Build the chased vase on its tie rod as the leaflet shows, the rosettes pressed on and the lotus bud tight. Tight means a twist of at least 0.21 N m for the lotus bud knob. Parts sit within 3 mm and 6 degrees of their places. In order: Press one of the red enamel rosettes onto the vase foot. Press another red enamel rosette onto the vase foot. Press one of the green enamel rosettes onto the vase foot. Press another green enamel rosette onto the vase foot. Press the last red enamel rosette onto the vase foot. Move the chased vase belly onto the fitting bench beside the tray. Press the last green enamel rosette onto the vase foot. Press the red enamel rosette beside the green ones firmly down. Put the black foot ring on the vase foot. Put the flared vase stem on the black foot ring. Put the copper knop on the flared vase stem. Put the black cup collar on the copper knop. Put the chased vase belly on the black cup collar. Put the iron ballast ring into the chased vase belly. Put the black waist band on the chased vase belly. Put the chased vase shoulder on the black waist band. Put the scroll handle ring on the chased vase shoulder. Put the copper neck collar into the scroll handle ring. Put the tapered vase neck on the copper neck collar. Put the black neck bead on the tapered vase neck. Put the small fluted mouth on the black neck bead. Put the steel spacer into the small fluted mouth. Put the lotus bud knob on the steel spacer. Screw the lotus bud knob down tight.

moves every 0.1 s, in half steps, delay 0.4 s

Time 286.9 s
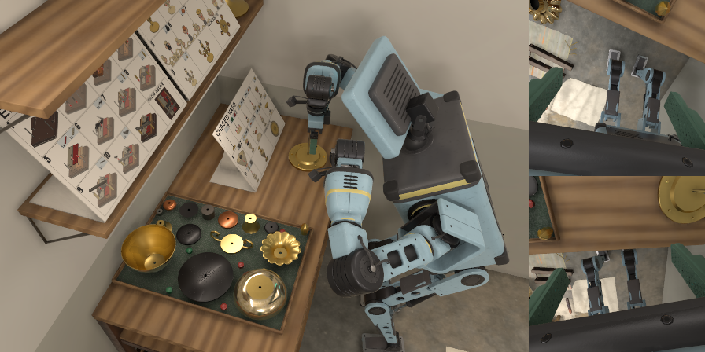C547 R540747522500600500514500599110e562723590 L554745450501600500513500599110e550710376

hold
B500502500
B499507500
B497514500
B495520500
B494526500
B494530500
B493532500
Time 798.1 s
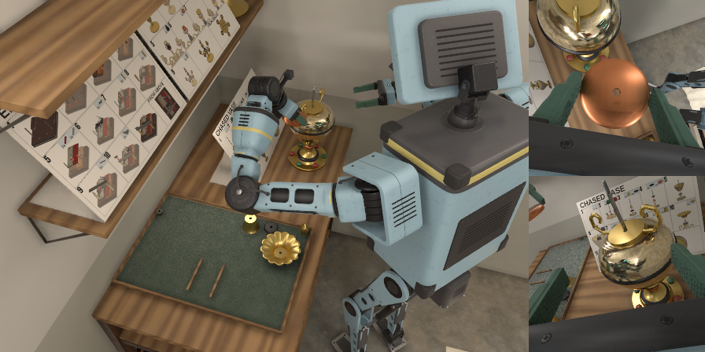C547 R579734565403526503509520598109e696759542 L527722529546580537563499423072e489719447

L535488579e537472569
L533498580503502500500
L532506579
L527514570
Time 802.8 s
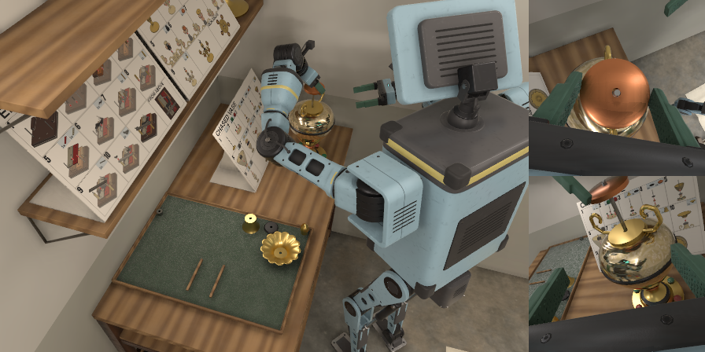C547 R579734565403525503509520598109e696759542 L544726571547581536561500421072e508714481

L500510500
hold
hold
hold
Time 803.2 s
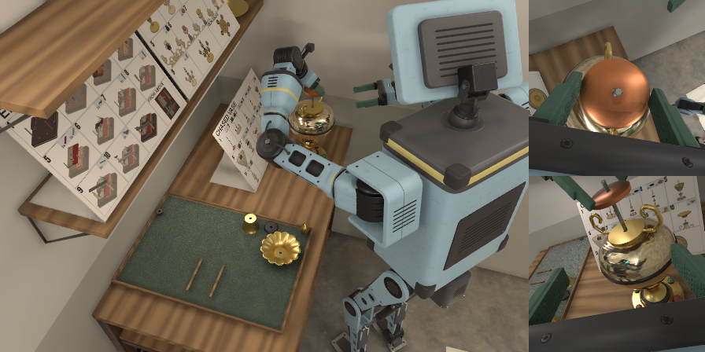C547 R579734565403525503509520598109e696759542 L544729571547581536561500421072e508715480

hold
L500500500
L500506500
L500510500
L500516500
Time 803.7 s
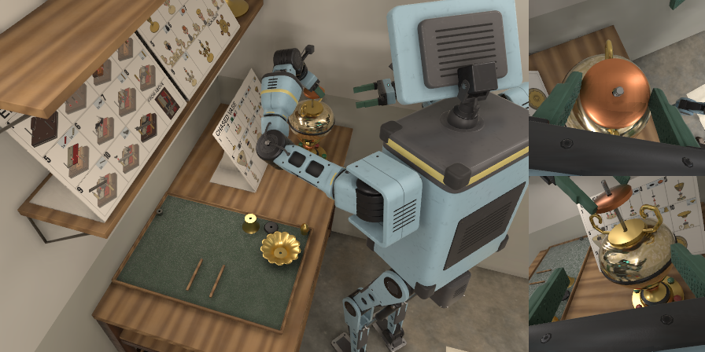C547 R579734565403525503509520598109e696759542 L544730571547581536561500421072e508716480

L500522500
L502528499
L502532499
L500534500
L500534500
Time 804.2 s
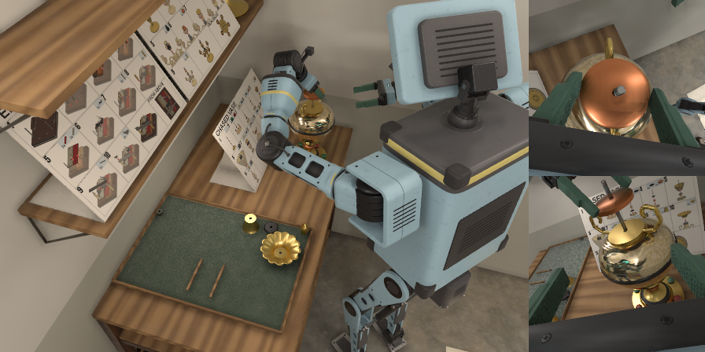C547 R579734565403525503509520598109e696759542 L544733571547581536561500421072e508718479

L500528500
L500522500
L500516500
L500512500
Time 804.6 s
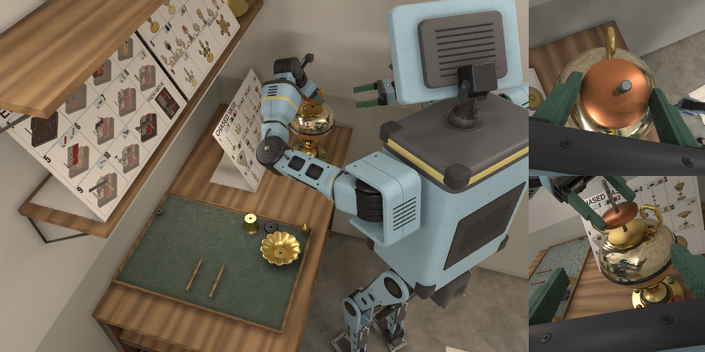C547 R579734565403526503509520598109e696759542 L544740570547581536561500421072e508722478

hold
L500502500
hold
hold
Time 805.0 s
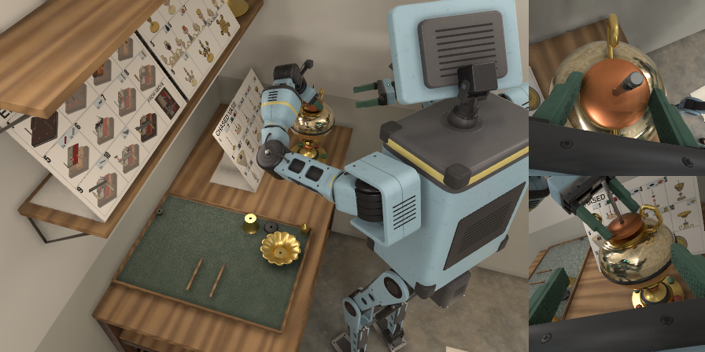C547 R579734565403525503509520598109e696759542 L544745570547581536561500421072e509724477

L500500500
L500502500
hold
L500502500
L500504500
hold
L500504500
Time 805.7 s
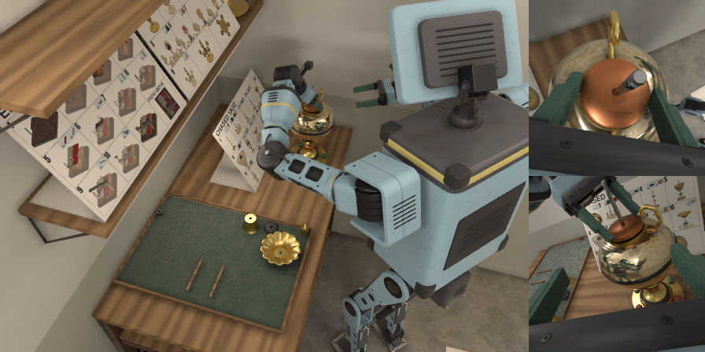C547 R579734565403525503509520598109e696759542 L544746570547581536561500421072e509724477

hold
L500504500
hold
hold
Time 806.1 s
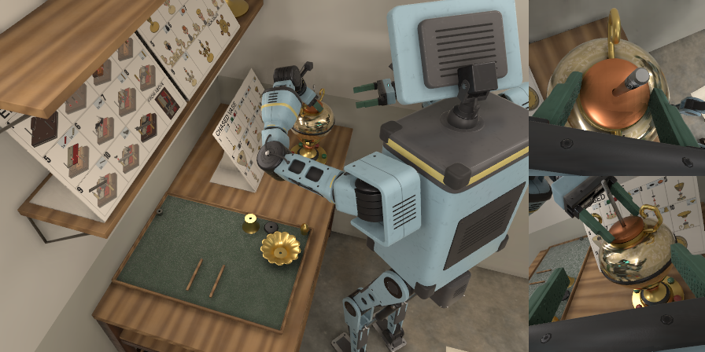C547 R579734565403525503509520598109e696759542 L544746570547581536561500421072e509725477

hold
L500500500
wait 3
L500500500500500500516
hold
hold
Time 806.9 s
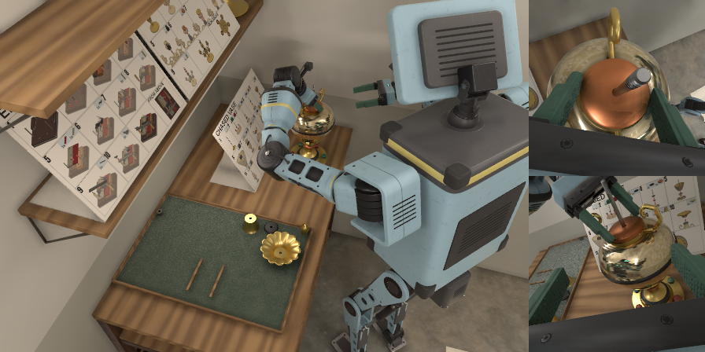C547 R579734565403526503509520598109e696759542 L544746570547581536561500421072e509725477

hold
hold
hold
L499496498
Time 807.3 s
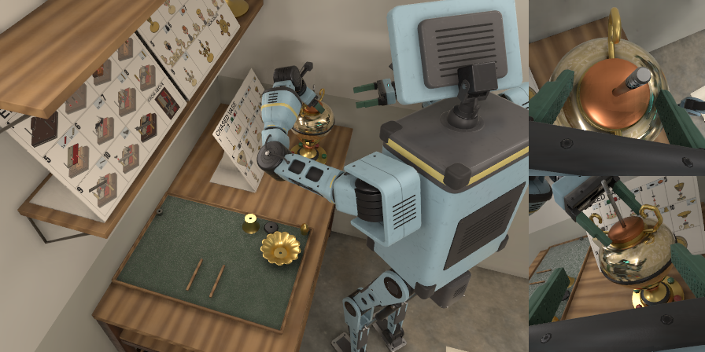C547 R579734565403525503509520598109e696759542 L544746570547581536561500421088e509725477

L493488495
L485474489
L477456483
L469436480
L462424475
L459432469500500500503
L464460459
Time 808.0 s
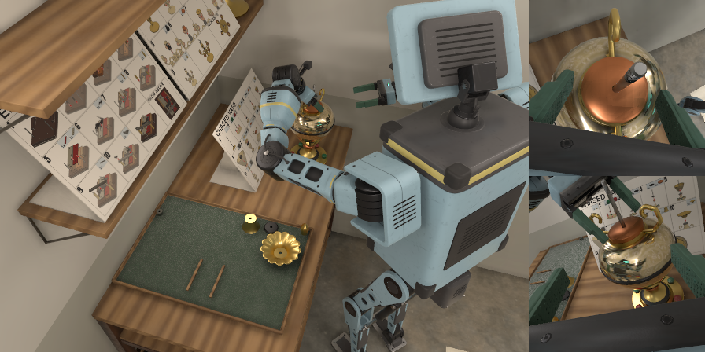C547 R579734565403525503509520598109e696759542 L541743569547581536561500421088e507723476

L468490446500500500496
L469512429
L471522419500500500494
L470530412
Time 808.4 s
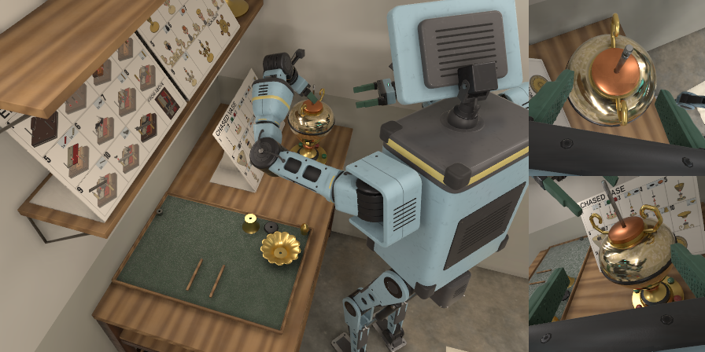C547 R579734565403525503509520598109e696759542 L533728563547581536561500421091e502717472

L477528422e468518421
L489516457
hold
hold
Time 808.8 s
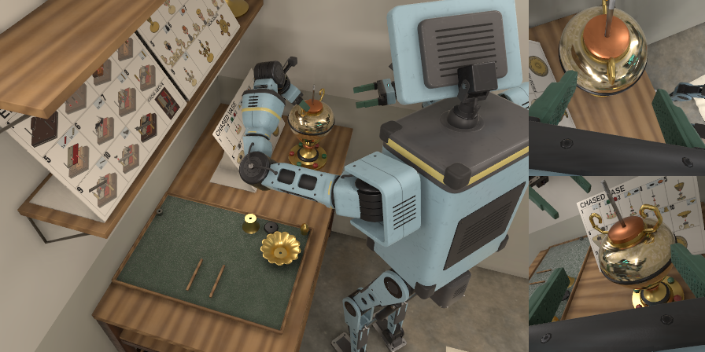C547 R579734565403525503509520598109e696759542 L527731547546581537561501421082e493723456

hold
hold
L484512464499500498497
L470526430499500498495
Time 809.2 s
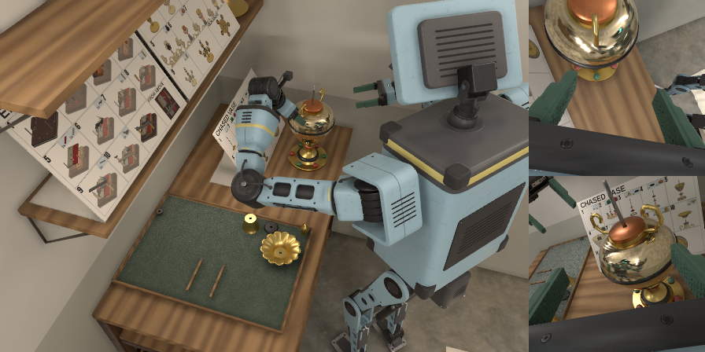C547 R579734565403525503509520598109e696759542 L525734539547581536561500421082e491724450

L463534421
L465538427
L467544433
L464548435500500500495
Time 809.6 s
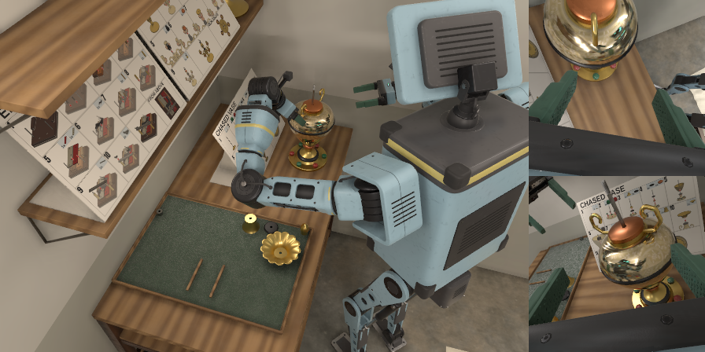C547 R579734565403525503509520598109e696759542 L522736534547581536561499421077e489725442

L462550435
L459552435
L457556436
L457556439500502500496
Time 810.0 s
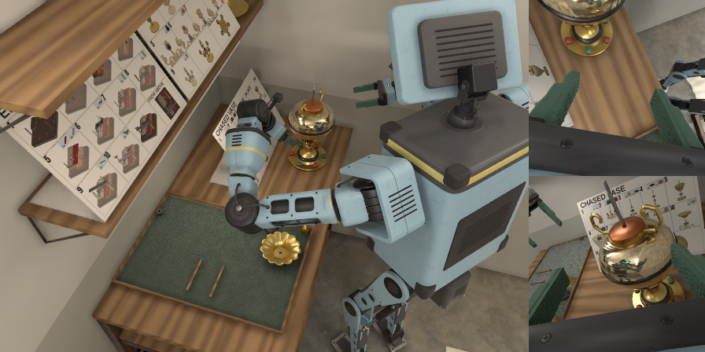C547 R579734565403525503509520598109e696759542 L515744518547580536561500421072e487727423

L457556442
L455556443
L455556443
L453556443
